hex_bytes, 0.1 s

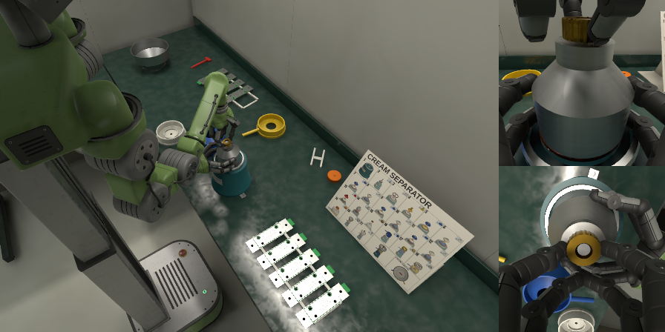R -120 884 873, 0 100 0, -63 0 -78, 26, tips 18 -19 147, 18 23 147, -18 6 146, -18 -4 146. L -110 958 859, 89 10 44, 44 0 -90, 82, tips 18 49 147, 18 -49 146, -18 -48 147, -18 48 147. Base. Camera 1919, -2 77 64, 100 2 0

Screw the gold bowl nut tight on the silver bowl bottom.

8027EC8067F87F98E6E9A800800800800800800800800800800800800800800800800800800780800800800800800800800800800800800800800800800
